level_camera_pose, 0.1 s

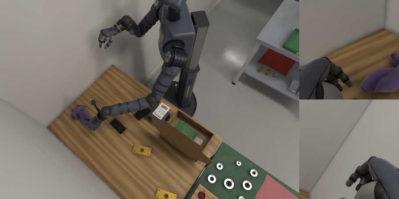R -346 983 876, -53 70 -48, -58 -71 -40, 13, tips 15 27 124, 15 67 126, 7 44 74, -10 40 66, -22 39 60. L -467 1313 477, -28 92 27, 72 1 69, 13, tips 15 -27 124, 15 -66 126, 7 -44 74, -10 -40 66, -21 -39 60. Base. Camera 1386, -4 89 44, 100 5 0
R414746469447570452442429460013t500500500i500500500m500500500r500500500l500500500 L383828369472592527572501569013t500500500i500500500m500500500r500500500l500500500 B500500500

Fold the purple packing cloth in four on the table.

Rl501500500 L383832368464588531565500576012m500500501
